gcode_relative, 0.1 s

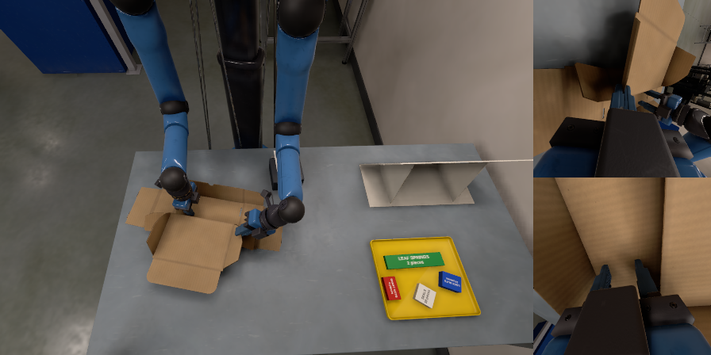R 426 -74 15, 0 0 -100, 100 2 0, 45. L 502 136 83, 23 -67 -71, -3 -73 68, 2. Base. Camera 698 253 894, -45 -8 -89, -19 98 2

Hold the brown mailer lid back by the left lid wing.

T2 G91 G1 X8.9 Y-3.7 Z11.2 A5.6 B-0.1 C0.6 S0.3
